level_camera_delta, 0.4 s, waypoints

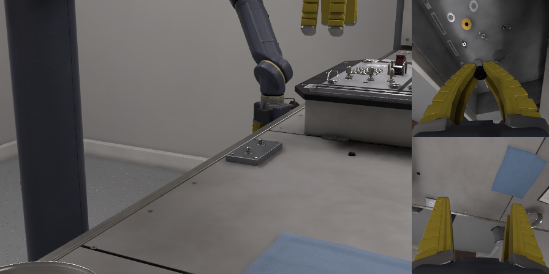R 152 73 735, 0 100 -1, -33 -1 -94, 110. L 179 509 1592, -1 100 0, 74 0 -68, 11. Camera 1103, 0 27 96, 100 0 0

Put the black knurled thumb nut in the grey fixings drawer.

R500500500 L504567507500500499491
